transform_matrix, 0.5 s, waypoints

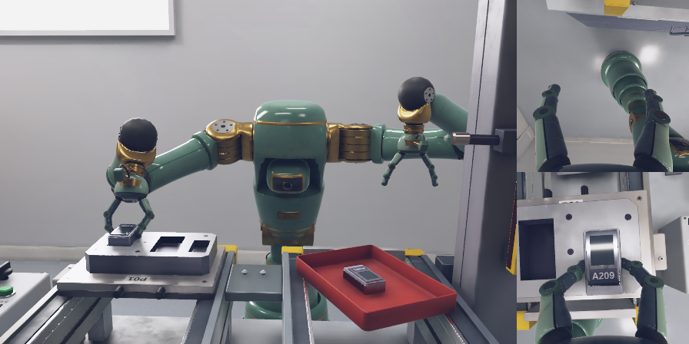R 518 -276 962, 52 0 -86, 0 -100 0, 30, tips 0 -20 96, 0 21 96. L 319 236 1009, 0 0 -100, 0 -100 0, 83, tips 0 50 96, 0 -49 97. Camera 1227 -26 1215, -98 -4 -20, -5 100 0
right matrix: 0.856 -0.004 0.516 0.518 -0.003 -1.000 -0.002 -0.276 0.516 0.001 -0.856 0.962; gripper: 0.030; thumb: 0.000 -0.020 0.096; index: 0.000 0.021 0.096
left matrix: 1.000 0.000 -0.002 0.319 0.000 -1.000 0.001 0.236 -0.002 -0.001 -1.000 1.009; gripper: 0.083; thumb: 0.000 0.050 0.096; index: 0.000 -0.049 0.097

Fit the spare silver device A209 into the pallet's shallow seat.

right matrix: 0.858 -0.004 0.514 0.518 -0.004 -1.000 -0.002 -0.276 0.514 -0.001 -0.858 0.962; gripper: 0.036; thumb: 0.000 -0.024 0.096; index: 0.000 0.024 0.097
left matrix: 1.000 0.000 -0.001 0.319 0.000 -1.000 0.001 0.236 -0.001 -0.001 -1.000 1.009
